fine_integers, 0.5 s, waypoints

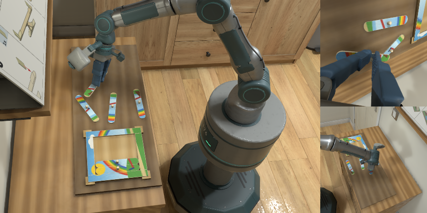R 608 -205 71, 25 25 -94, 67 66 35, 8. Camera 800 729 1143, -29 -55 -78, -94 34 10
60789,-20544,7129,11431,27320,4982,771

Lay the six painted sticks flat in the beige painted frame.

60785,-13177,7587,2515,30445,5877,802
